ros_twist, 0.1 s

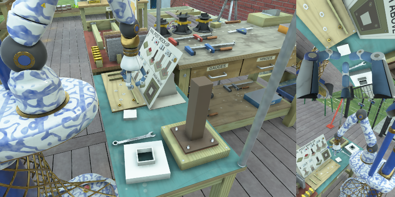R 388 120 894, -1 -1 -100, 48 -88 0, 23, tips 0 -22 133, 16 9 133, -16 9 133. Base. Camera 224 -611 1349, 25 78 -57, 95 -31 -2

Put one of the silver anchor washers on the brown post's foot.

twist: {linear: {x: -0.085, y: 0.171, z: -0.148}, angular: {x: 0.01, y: -0.02, z: -0.62}}
gripper: {position: 0.017}
thumb: {thumb_x: 0.000, thumb_y: 0.003, thumb_z: -0.019}
index: {index_x: -0.034, index_y: -0.019, index_z: -0.020}
middle: {middle_x: 0.043, middle_y: -0.025, middle_z: -0.025}
cmd_vel: {linear: {x: 0.000, y: 0.000}, angular: {z: 0.00}}
